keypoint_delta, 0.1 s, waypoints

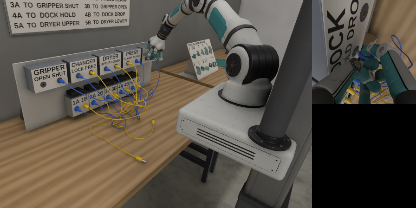R -10 357 1348, -39 90 20, 18 29 -94, 30, tips 0 29 98, 10 -6 145, 16 22 108, -5 12 145, 15 6 119. Base. Camera 593, 4 45 89, 100 -9 0

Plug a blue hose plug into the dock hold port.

R495499503502504485497495513t500499502i482509487m500500500r509482487l501500497 B500500500
